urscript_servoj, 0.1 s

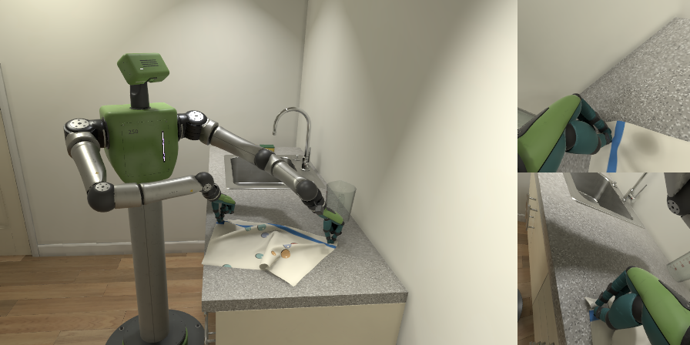R joints 70 1 -89 91 84 -56 -24, 347 215 16, 0 1 -100, -34 94 1, 0, tips 16 38 125, 19 51 126, 6 44 68, -10 40 60, -21 39 55. L joints 62 43 -56 59 29 -82 78, 677 503 16, 0 0 -100, -42 -91 0, 0, tips 14 -41 125, 17 -50 125, 6 -44 71, -10 -40 63, -21 -39 57. Camera 1493 -336 701, -79 50 -36, 52 86 4
servoj([1.2197, 0.0138, -1.5532, 1.5932, 1.4688, -0.9793, -0.4252]) # right
rq_move(255) # right
set_thumb([0.016, 0.038, 0.125]) # right
set_index([0.019, 0.051, 0.126]) # right
set_middle([0.006, 0.044, 0.068]) # right
set_ring([-0.010, 0.040, 0.060]) # right
set_little([-0.021, 0.039, 0.055]) # right
servoj([1.0782, 0.7493, -0.9785, 1.0279, 0.5133, -1.4229, 1.3540]) # left
rq_move(255) # left
set_thumb([0.014, -0.041, 0.125]) # left
set_index([0.017, -0.050, 0.125]) # left
set_middle([0.006, -0.044, 0.071]) # left
set_ring([-0.010, -0.040, 0.063]) # left
set_little([-0.021, -0.039, 0.057]) # left

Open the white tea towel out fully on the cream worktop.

servoj([1.2180, 0.0136, -1.5539, 1.5917, 1.4694, -0.9790, -0.4264]) # right
set_thumb([0.017, 0.053, 0.120]) # right
set_index([0.019, 0.037, 0.120]) # right
set_middle([0.006, 0.044, 0.065]) # right
set_ring([-0.010, 0.040, 0.058]) # right
set_little([-0.021, 0.039, 0.054]) # right
servoj([1.0778, 0.7496, -0.9793, 1.0267, 0.5125, -1.4238, 1.3528]) # left
set_thumb([0.016, -0.055, 0.120]) # left
set_index([0.019, -0.038, 0.120]) # left
set_middle([0.006, -0.044, 0.069]) # left
set_ring([-0.010, -0.040, 0.061]) # left
set_little([-0.021, -0.040, 0.055]) # left
